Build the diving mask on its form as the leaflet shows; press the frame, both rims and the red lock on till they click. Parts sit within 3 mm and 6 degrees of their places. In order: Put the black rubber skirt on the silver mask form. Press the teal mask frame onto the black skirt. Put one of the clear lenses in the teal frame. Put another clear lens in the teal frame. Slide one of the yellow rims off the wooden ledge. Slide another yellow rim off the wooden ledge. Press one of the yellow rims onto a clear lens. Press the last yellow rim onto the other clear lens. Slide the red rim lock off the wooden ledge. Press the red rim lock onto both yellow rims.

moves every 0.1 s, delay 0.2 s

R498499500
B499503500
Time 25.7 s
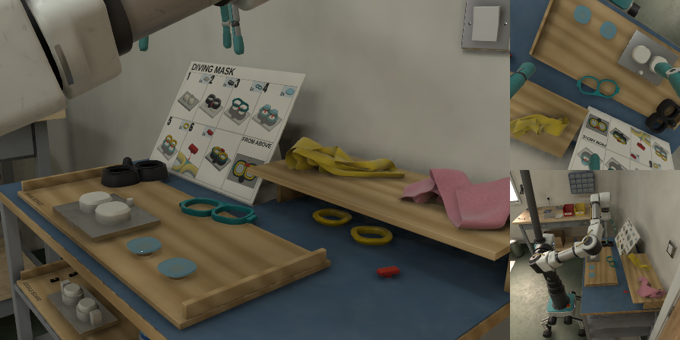C516 R483514468499600501437498578175t500404700i583548700m417548700e511482390

B497512500
B495525500
B492537500
B490547500
B488554500
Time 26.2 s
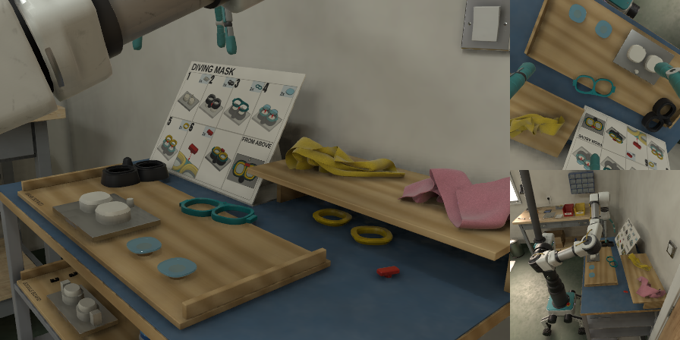C516 R479514472499600502437498578175t500404700i583548700m417548700e507481394

B487558500
B486560500
B486561501
B486558501
B488553500
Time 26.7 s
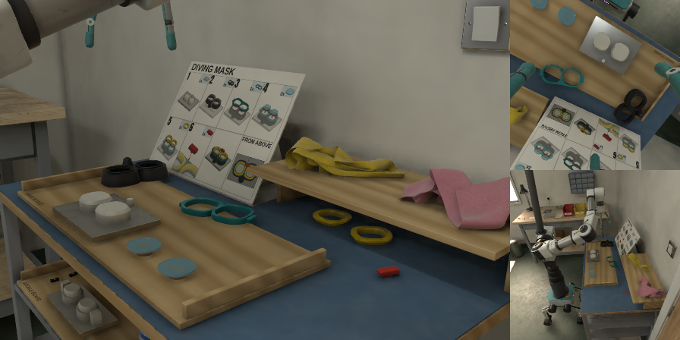C516 R452514494499600501437499578175t500404700i583548700m417548700e482481414

B490546500
B492538500
B494527500
B496515500
hold
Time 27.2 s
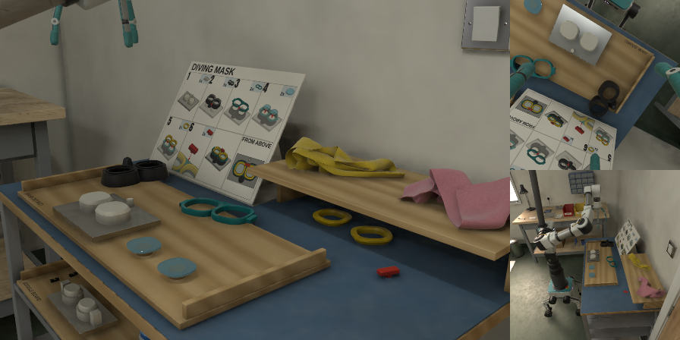C516 R431514511500600501437499578175t500404700i583548700m417548700e461482430

hold
hold
hold
hold
hold
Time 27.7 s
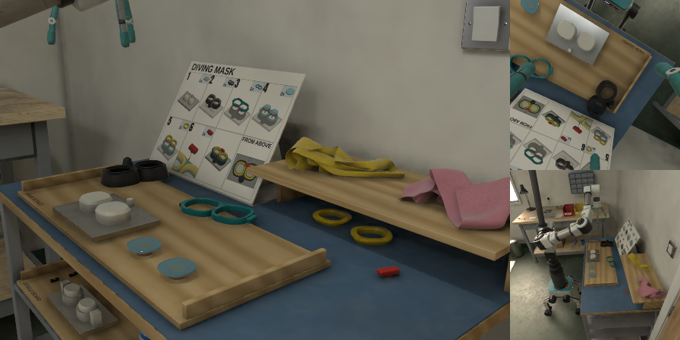C516 R430514510499600502437498578175t500404700i583548700m417548700e458482432

hold
hold
hold
hold
R498503504t500505500i496498500m504498500e500500499
R499508507t500510500i491495500m509495500e499498500
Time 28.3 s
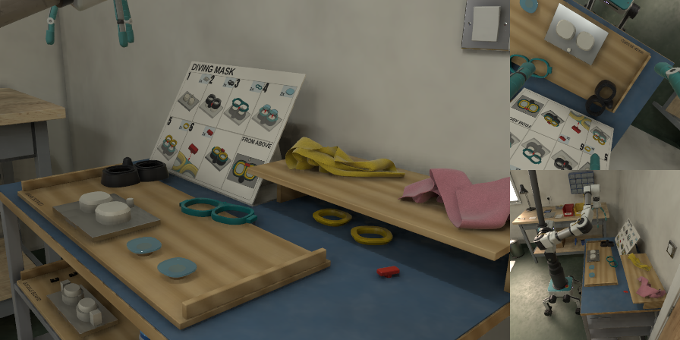C516 R430514511499600501437498578175t500404700i583548700m417548700e458482433

R500515513t500512500i490494500m510494500e497496502
R501520518t500511500i491494500m509494500e495494503
R501526524500501500500t500511500i491495500m509495500e492493506
R501530527t500511500i490495500m510495500e490493509
R501533529t500511500i490495500m510495500e490500514
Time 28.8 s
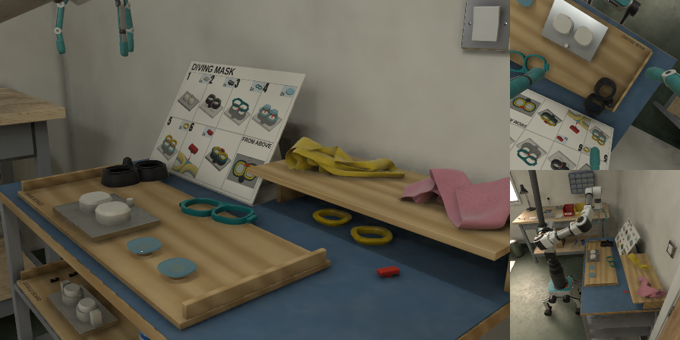C516 R430521517499600501437499578146t500421700i569540700m431540700e456479434

R501534530t500511500i490494500m510494500e491509518
R501534530501501499500t500511500i491494500m509494500
R500534530t500510500i491494500m509494500
R501533530t500510500i487493500m513493500
R501534530501501500500t500501500i499500500m501500500
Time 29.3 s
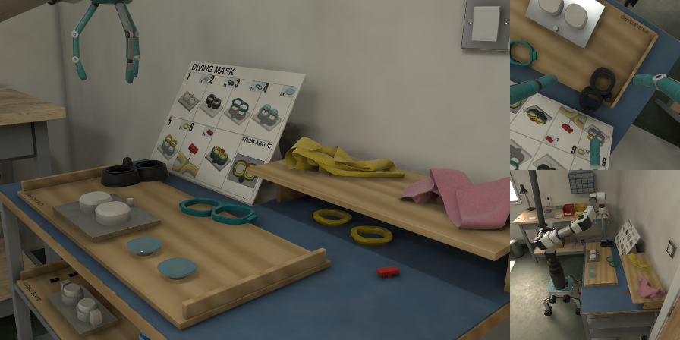C516 R431534528499600501438499579114t500437700i555532700m445532700e452481440

R501535529t500505500i495497500m505497500
R501537527t500498500i503502500m497502500
R500538523501501499500e490521518
R499541518e493521514
R499542513501501499500e497522510
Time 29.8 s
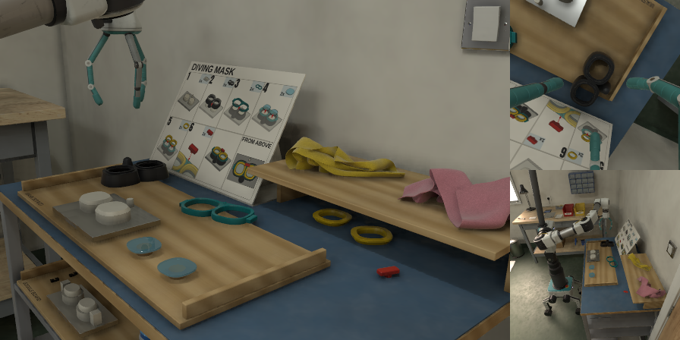C516 R432552542499600501439499579102t500442700i549529700m451529700e447492451

R499543507e501523507
R499539503500501500500e502520504
R497534501e502518503
R497526501
R498520501
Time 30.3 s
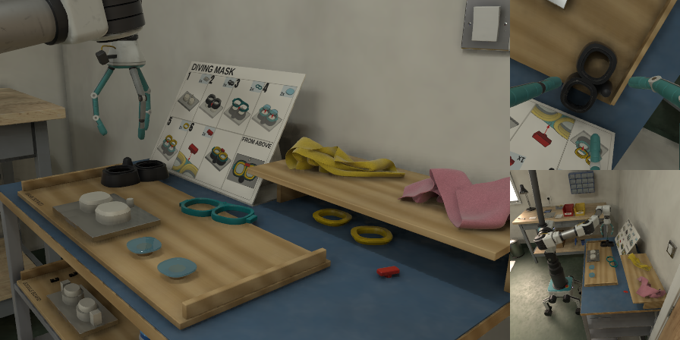C516 R432569545499600501440499580104t500442700i550529700m450529700e446500454

R499511500
hold
hold
hold
hold
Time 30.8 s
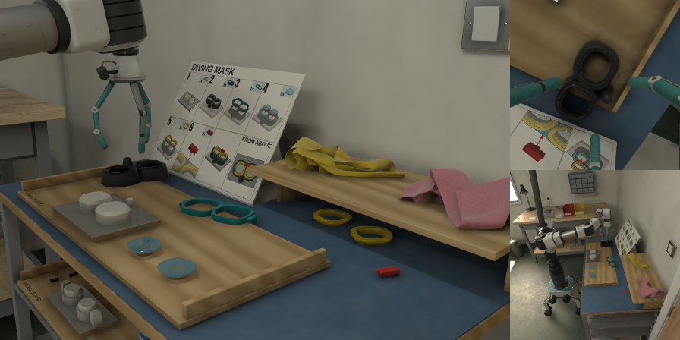C516 R432575545499600501440499580104t500442700i550529700m450529700e447503454

hold
R498499500
R497498501
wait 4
R499502499
R499505499
R500509499
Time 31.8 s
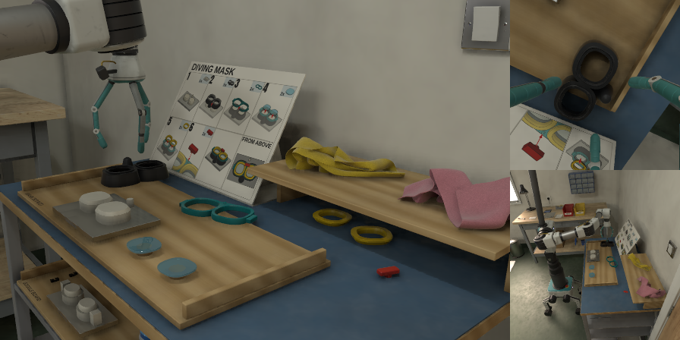C516 R432574546499600501440499580104t500442700i550529700m450529700e447503454

R500512500
R500516500500501499500
R501519500
R500520500
R500520500
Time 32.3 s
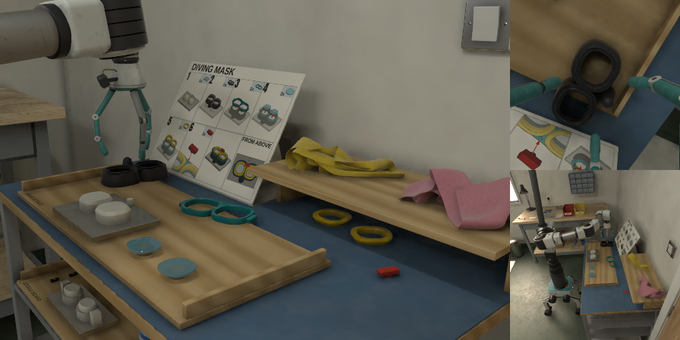C516 R432580545500600501441499581104t500442700i550529700m450529700e447505454

R500519500
R500517500
R499513499
R499509500
R499504500
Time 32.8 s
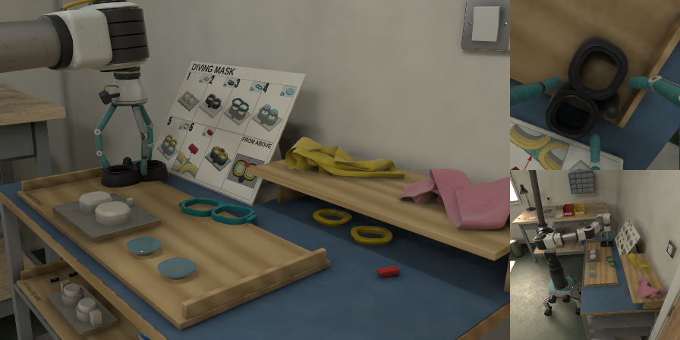C516 R433588546500600501441499581104t500442700i550529700m450529700e448510454

hold
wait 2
Rt500505500i496497500m504497500
Rt500511500i491494500m509495500
Rt500511500i490494500m510494500
Rt500512500i490494500m510494500
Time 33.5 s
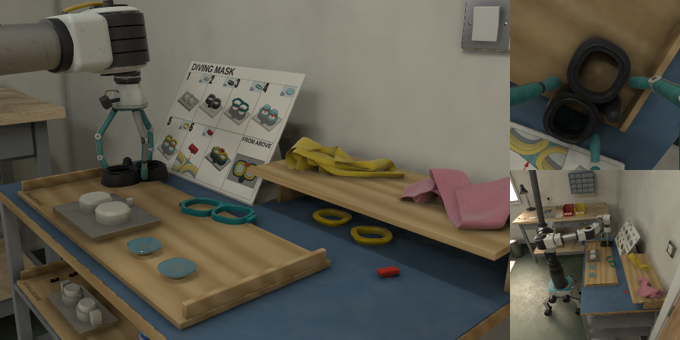C516 R433590546500600501441499581102t500442700i550529700m450529700e448512454

Rt500502499i497498499m503498499
Rt500507499i491494499m509493499
Rt500511498i487492498m516488497
Rt500512499i487492498
Rt500519498i487492498m518486497
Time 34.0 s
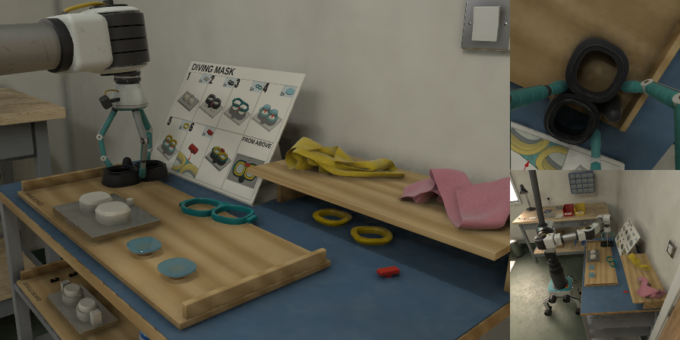C516 R433590546500600501441499581082t500452699i539523699m459525699e448512454

Ri488492498m518486497
Rt500519498m518486497
hold
Rt500517498i492493498m514485497
Rt500516498i494494498m512485497
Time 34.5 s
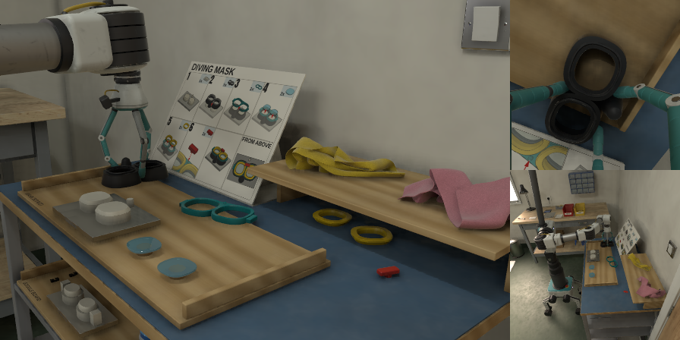C516 R433590545500600501441499581068t500454699i528518698m466526699e448512454

Rt500514498i496494499m510486498
Ri497495499m508487498
Rt500515498i495494499m510485498
R499497500t500517498i493492498m512484497
R499493500t500518498m513483497e498494501
R499486500
R499480500
R498475499
R498471499500499500500
R498468495500497500500
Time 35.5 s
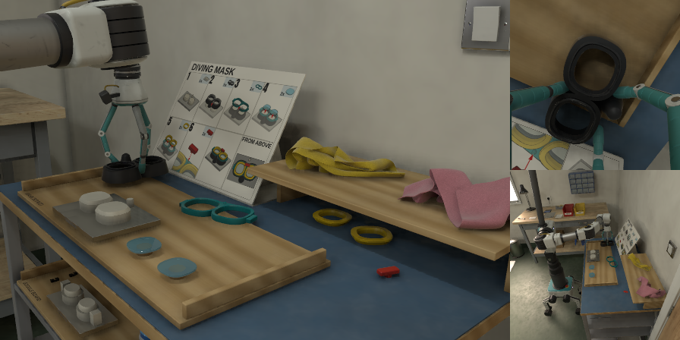C516 R433586545500600501441499581068t500454699i528518698m466526699e448509454

R498469491500495500500i493491498m512482497
R498473485500490500500
R498479479500484500500e514488484
R498487473500481500500
R498492470500479500500
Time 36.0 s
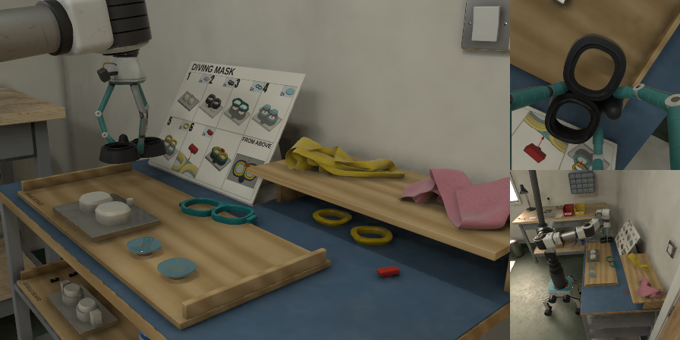C516 R433573542500600502435499576068t500454699i527518698m466525699e451502450

R497497468499479500500
R497498468499479500500
R497499468499479500500
R497498468499479500500
R498498468499479500500i495491498m512482497
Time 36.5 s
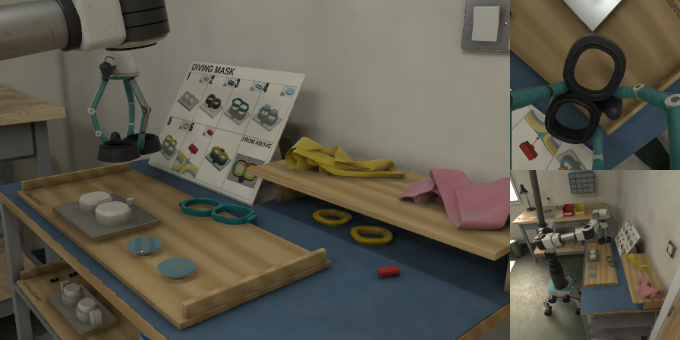C516 R432571531500600502416499555068t500454699i527518698m466525699e458501441

R497499468500479500500e516500475
R497500468500479500500
R496499468499479500500
R496499469499479500500
R497499469499480500500
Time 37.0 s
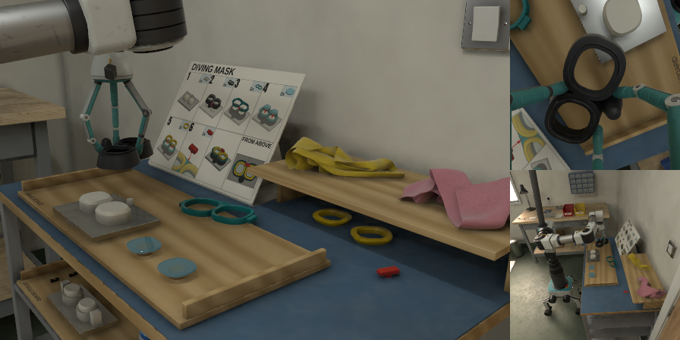C516 R431571517499600502403499526068t500454699i527518698m466525699e466501430

R497500468499480500500
R497500468499479500500
R496500468499479500500
R496499469500479500500m511482497
R496499468500479501500e510501472
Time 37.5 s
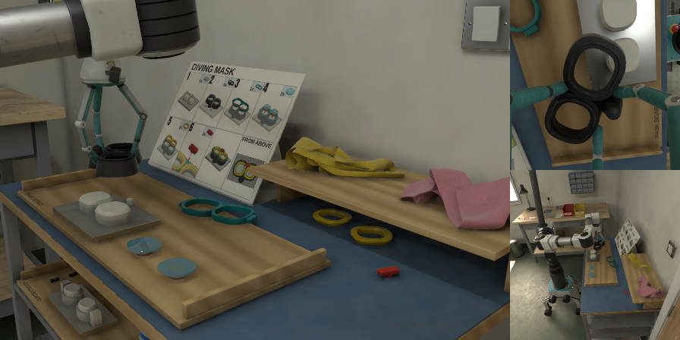C516 R430571503499600501400499495068t500454699i527518698m466525699e471502420

R497498468500479500500
R498498469499479500500
R498499470499480500500i496491499
R498501469499481500500
R498503469500484500500
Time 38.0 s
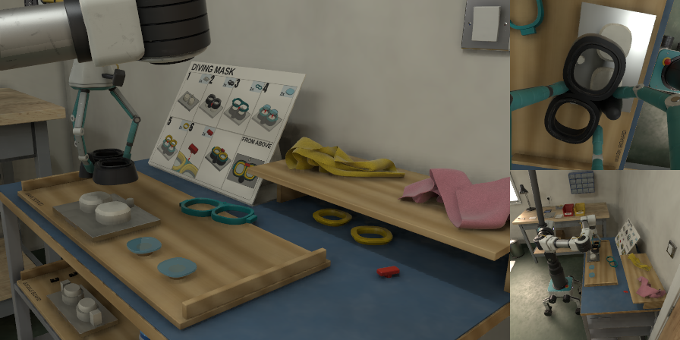C516 R429571489499600501407499464068t500454699i527518698m465525699e476503408

R498507475500489500500
R498511482m510482497
R498512491499498500500
R499510497
R498506499i497490498
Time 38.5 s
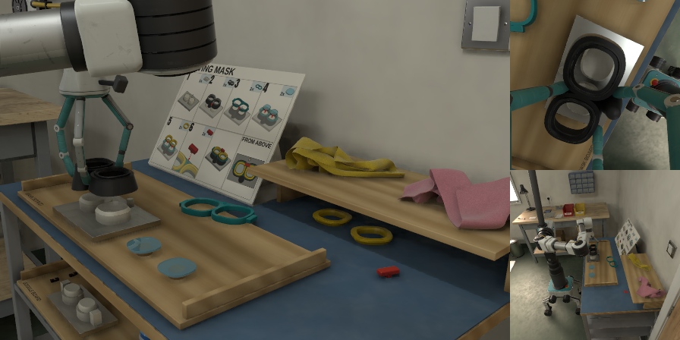C516 R428573477498600501416499445068t500454699i527518699m465525699e478505399

hold
R498500500
hold
hold
R499500500
R498502500501500499500
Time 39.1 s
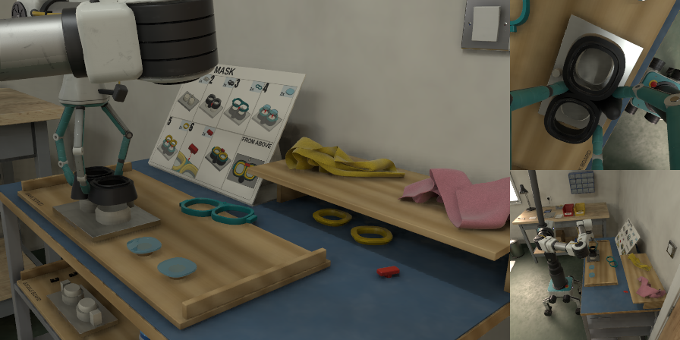C516 R428576476498600500417498445068t500454699i527517698m465524699e478507398

R497504500502499498500
R496505500503499497500
R496506499i498490498m509482497
R497506499502500497500
R498506500
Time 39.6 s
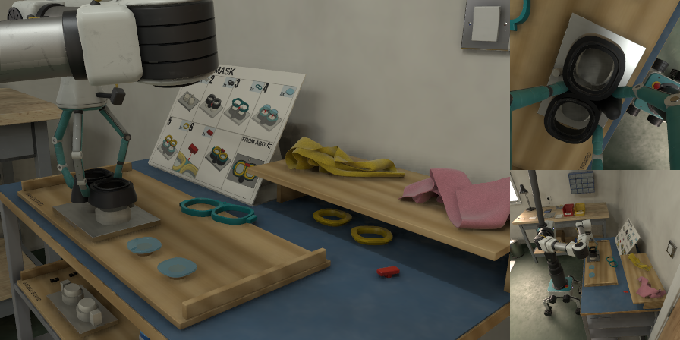C516 R428578477500600502417502444068t500454699i527517698m465524699e479508398

R498506501
R498506501
R499505500
R499505500
R499505500
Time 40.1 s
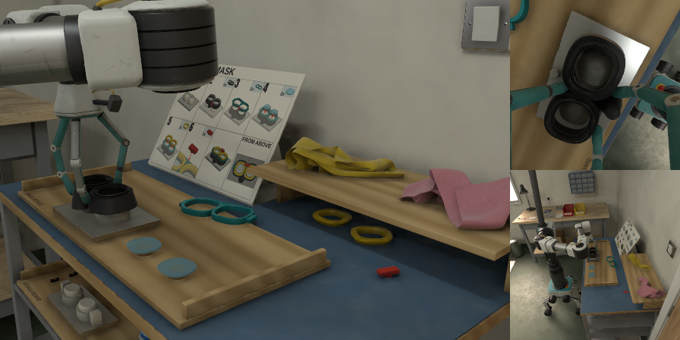C516 R428581477502600504417504444068t500453699i527517698m465524699e479510398

R499506500
R499506500
R499499500
hold
hold
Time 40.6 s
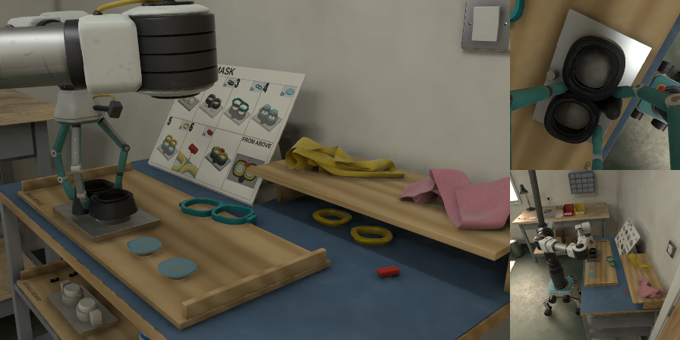C516 R428584476502600503417504444068t500453699i528517698m466524699e479512398

hold
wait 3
R498500500
R498502500
R498504500
R498505500
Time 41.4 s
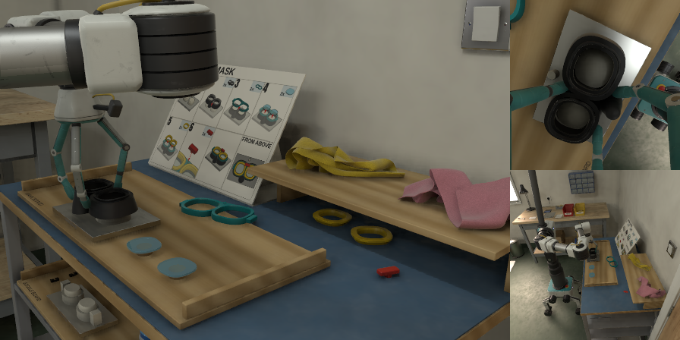C516 R428583476502600504417504444068t500453699i528517698m466524699e479511398

R498505500
R498505500
R499505500
R499505500
R499504500
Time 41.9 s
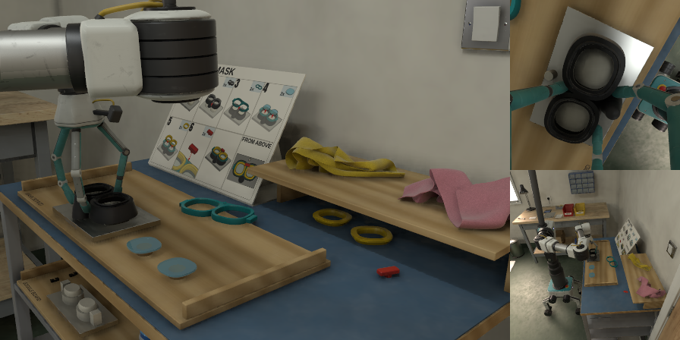C516 R427585476502600504417504444068t500453699i528517698m466524699e479513398

R499504500
R499505501
R499506501
R499506500
R499498500
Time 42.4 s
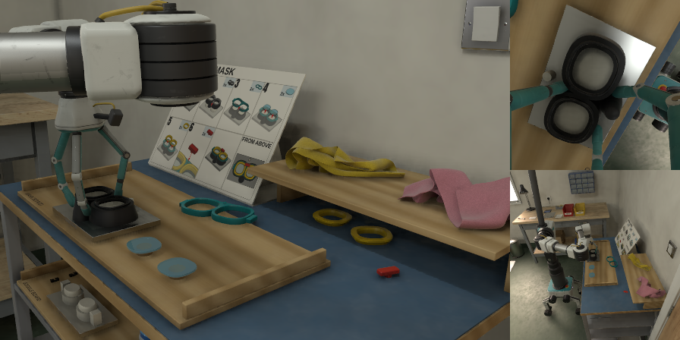C516 R428587476502600504417504444068t500453700i528517697m466524699e479514398

Rt500519497i498491500m507482498
hold
hold
R499499501
hold
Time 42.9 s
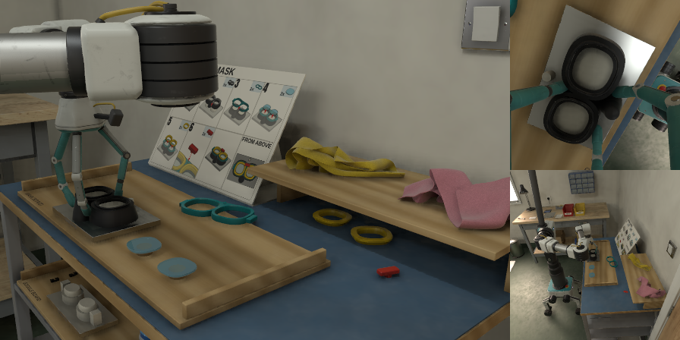C516 R428587476502600503417503444068t500453699i527516698m466524699e479514398

R499500501
R499501500
R499502500t500511499i499495500m505491500
Rt500501500i500499500m500499500
R499502500t500499500i501500500m499500500
R499502500t500498500i502501500m498501500
Rt500498500i502501500m498501500
Rt500498500i503501500m497501500
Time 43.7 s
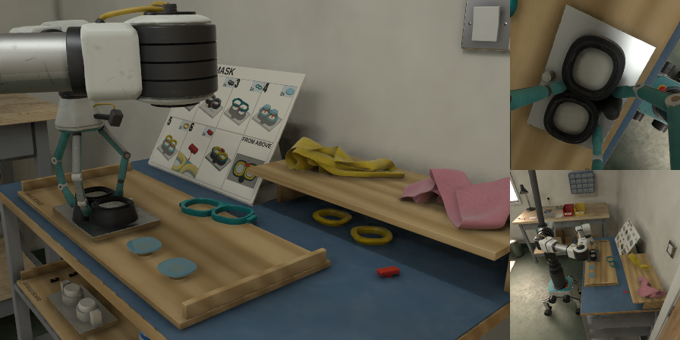C516 R428587476502600503417504444070t500451700i528517698m465525699e479514398

Rt500492500i513506501m491503500
Rt500486500i523512502m485504501
Ri518510502m488503501
Rt500497500i508505500m495501500
Rt500502500m500499500
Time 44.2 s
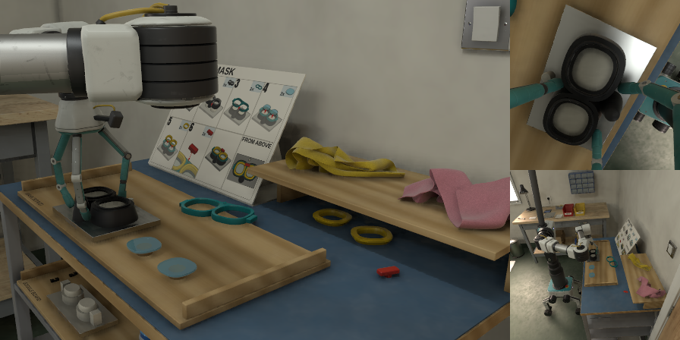C516 R428588476502600504417504444092t500442700i541524699m456528699e479514398

Rt500503500m501499500
Rt500503500
Rt500503500
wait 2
R499495500t500498500i502501500m498501500
R499490500t500496500i503502500m497502500
R499482500t500497500
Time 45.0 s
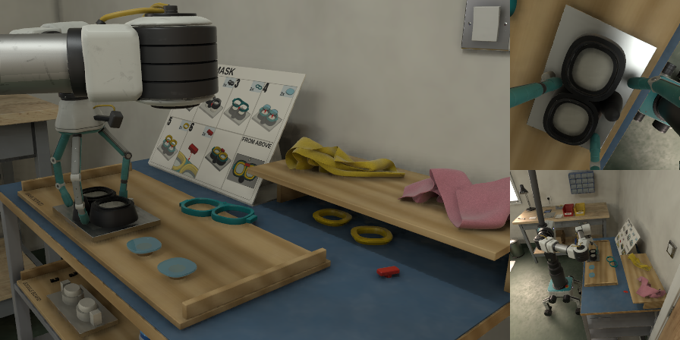C516 R428588476502600504417504444100t500443700i549528699m451529699e479514398

R499475500
R501468502
R504464504500501500500
R512468507500502501500
R521476509499503501500
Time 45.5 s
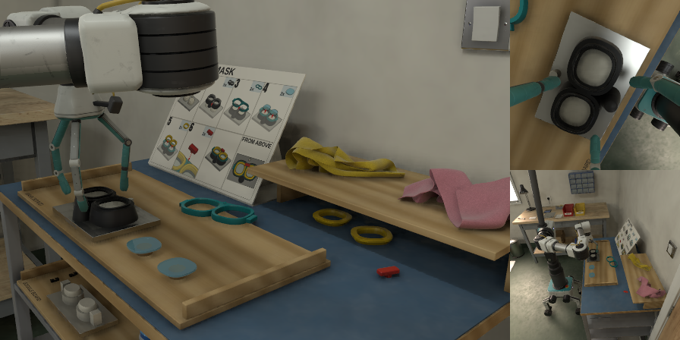C516 R428580476502600504417504444107t500440700i552530699m448530699e479510398

R530486511499504501500
R536493512499504500500
R538497513499504500500e501499493
R538498513499504500500
R537499513500504500500
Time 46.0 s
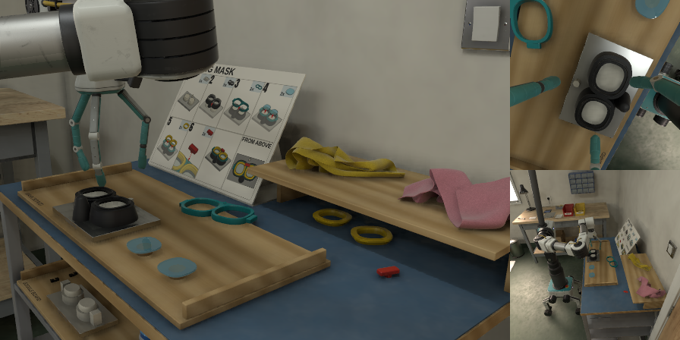C516 R440571481501600503414502448107t500440700i552530699m448530699e479506396

R537499513500504500500
R537499513500503500500
R538498514499503500500
R538498514499503500500
R538499514500504500500
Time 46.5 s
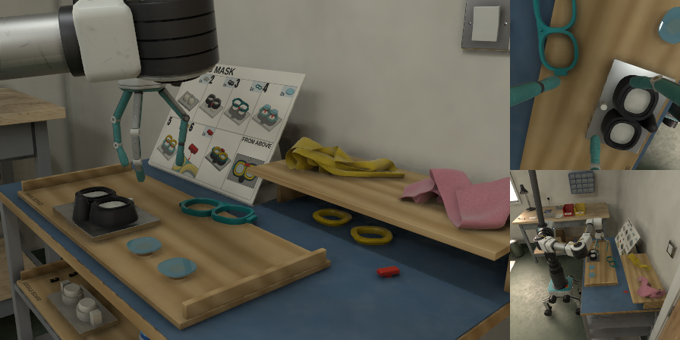C516 R455571486500600502412501453107t500440700i552530699m448530699e479507395

R537502513500504500500
R535506513500504500500e499503508
R527517510
R518526507500502500500
R508531502
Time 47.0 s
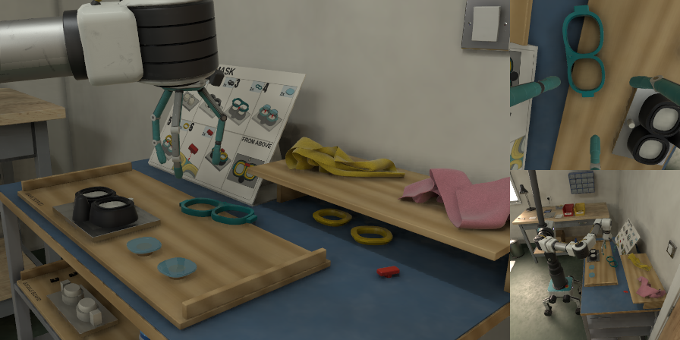C516 R472571492499600501409499458107t500440700i552530699m448530699e478508399

R503529501
R500524500
R499517500
R498510500
hold
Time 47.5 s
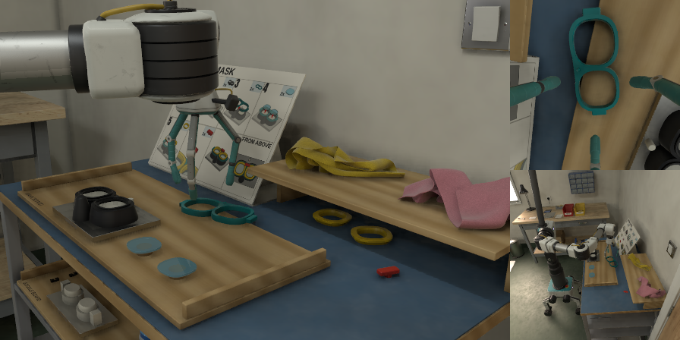C516 R477584494499600501409499459107t500440700i552530699m448530699e479515400

hold
hold
R499501500t500501500m500499500
R499502500
R498505499
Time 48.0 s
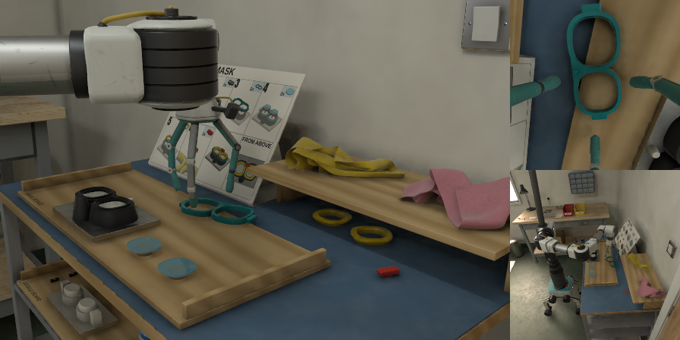C516 R477586494499600501409499459107t500440700i552530699m448530699e479515400

R498507499
R498509499
R498509500
R498508500
R498505500
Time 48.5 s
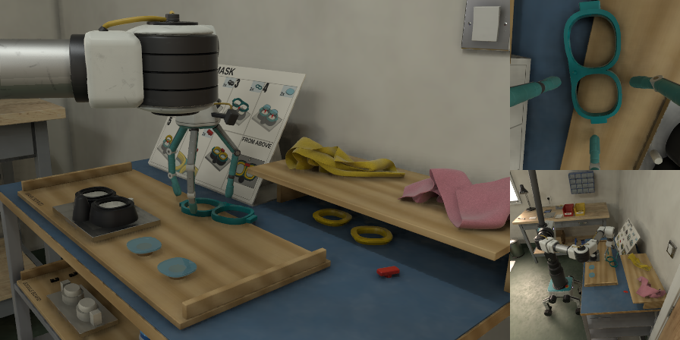C516 R476589493499600501409499459106t500441700i552530699m448530699e479517399

hold
hold
R499500500
hold
hold
hold
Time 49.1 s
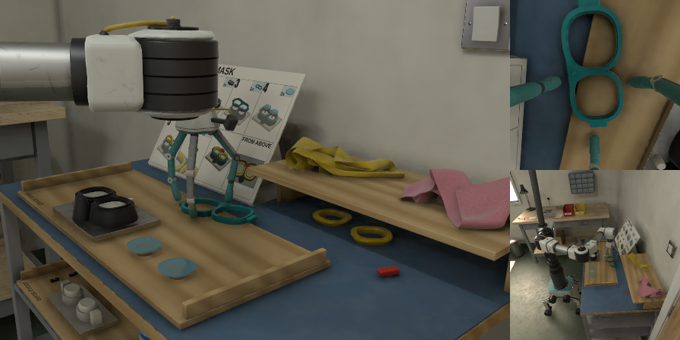C516 R476591493499600501409499459106t500441700i552530699m448530699e479518399

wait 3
R498500500
hold
hold
R499500500
hold
R499501500
hold
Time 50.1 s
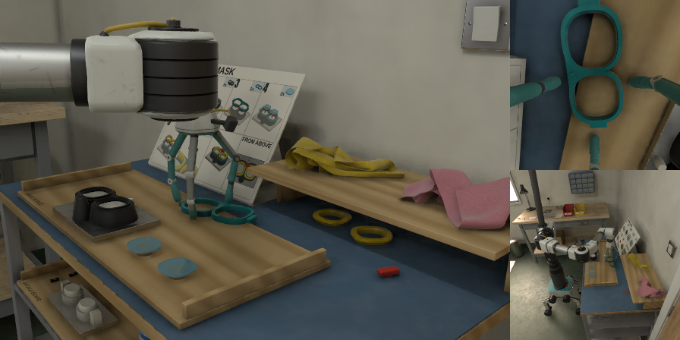C516 R476592493499600501409499459106t500441700i552530699m448530699e479518399

hold
Ri500499501
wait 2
Rt500506500i495497500m505498500
Rt500511500i490494500m510495500
Rt500512500i490494500m511494500
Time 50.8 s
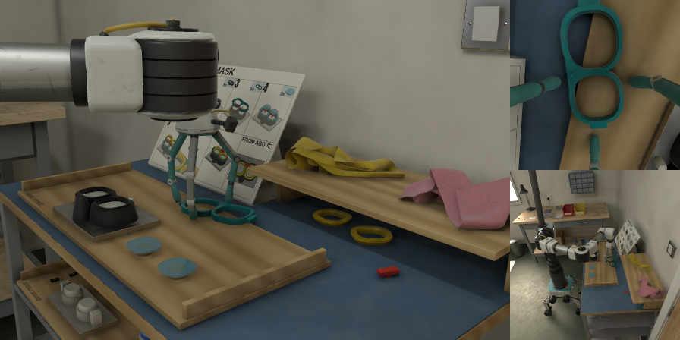C516 R476592493499600500409499459106t500441700i552530700m448529699e479518400

Rt500512500i489494500m511494500
Rt500505500i490494500m504497500
Rt500505500i496497500m504497500
Ri496497500m505497500
Rt500508499i491494499m510494499
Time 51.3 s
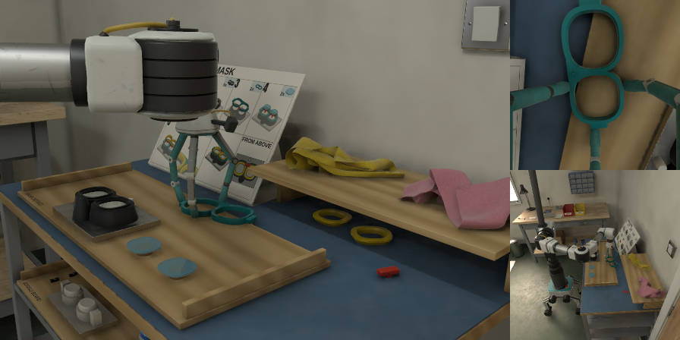C516 R476592493499600500409499459081t500455700i542525699m460523699e479518400

Rt500512498i485491498m516491498
hold
hold
Rm514491498
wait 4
R499495500
R499490500
R499482500
R499475500
R497468500500501499500
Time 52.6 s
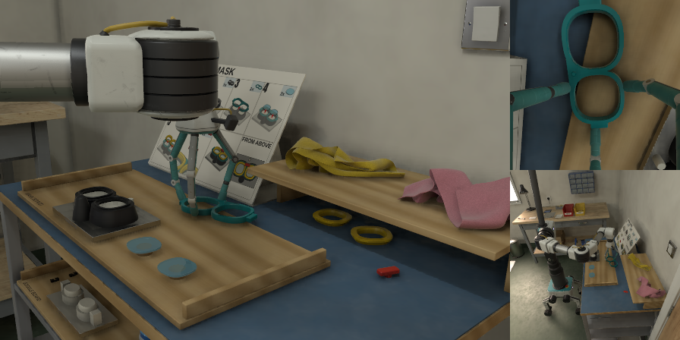C516 R476591493499600501409499459078t500457699i542524699m461523700e479518399

R494465500500502500500
R485468499499504500500
R477473498499506500500
R469482497499508500500e499489500
R464490497500508500500
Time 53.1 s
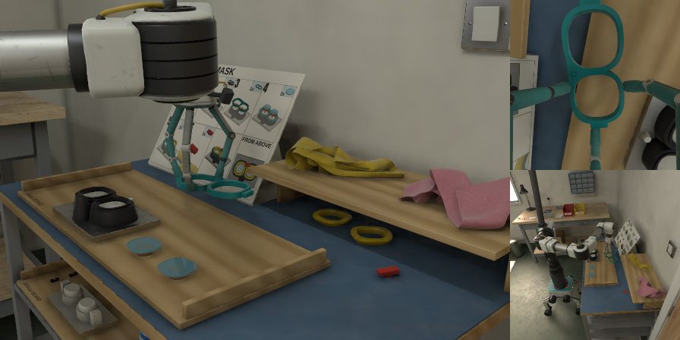C516 R473577493499600500407499463078t500457699i542524699m461523700e479512400

R462495496500508500500
R461499496499508500500
R461500496499508501500
R461500497500508501500
R460499497500508501500
